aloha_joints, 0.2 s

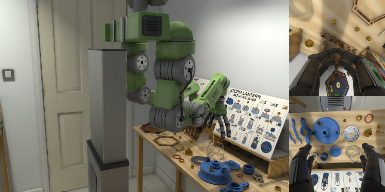R joints -28 -11 81 46 66 -155 4, 460 6 1015, 0 0 -100, 0 100 0, 126, tips 18 -74 147, 18 74 147, -18 74 147, -18 -74 147. L joints 20 11 47 46 32 -108 -45, 607 398 929, 22 13 -97, -51 86 0, 0, tips 18 5 146, 18 -7 146, -18 -12 146, -18 11 146. Torso joints 772. Base. Camera -345 -928 1431, 39 90 -20, 92 -39 2
[0.342, 0.185, 0.827, 0.804, 0.559, -1.894, -0.779, 0.00, 0.018, 0.005, 0.146, 0.018, -0.007, 0.146, -0.018, -0.012, 0.146, -0.018, 0.011, 0.146, -0.493, -0.200, 1.415, 0.802, 1.156, -2.710, 0.078, 1.00, 0.018, -0.074, 0.147, 0.018, 0.074, 0.147, -0.018, 0.074, 0.147, -0.018, -0.074, 0.147, 0.772, 0.000, 0.000, 0.000]

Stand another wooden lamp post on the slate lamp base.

[0.342, 0.185, 0.827, 0.804, 0.559, -1.894, -0.779, 0.00, 0.018, -0.006, 0.141, 0.018, 0.009, 0.138, -0.018, 0.004, 0.139, -0.018, -0.005, 0.138, -0.493, -0.200, 1.415, 0.802, 1.156, -2.710, 0.078, 1.00, 0.018, -0.074, 0.147, 0.018, 0.074, 0.147, -0.018, 0.074, 0.147, -0.018, -0.074, 0.147, 0.772, 0.000, 0.000, 0.000]
